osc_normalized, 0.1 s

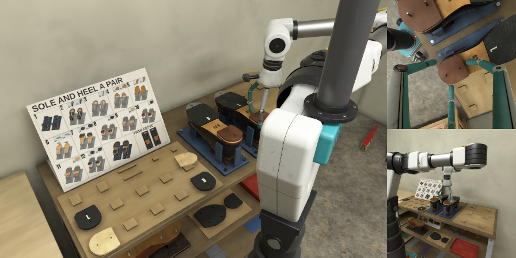R 223 -402 141, 2 -1 -100, 20 -98 1, 88, tips 0 -50 200, 43 25 200, -44 25 200. Base. Camera -67 510 823, 42 -66 -62, -84 -54 0

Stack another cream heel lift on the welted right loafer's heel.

[0.007, 0.024, 0.031, 0.001, 0.001, -0.007, -0.01, 0.000, 0.000, 0.000, 0.000, 0.000, 0.000, 0.000, 0.000, 0.000, 0.000, 0.000, 0.000]
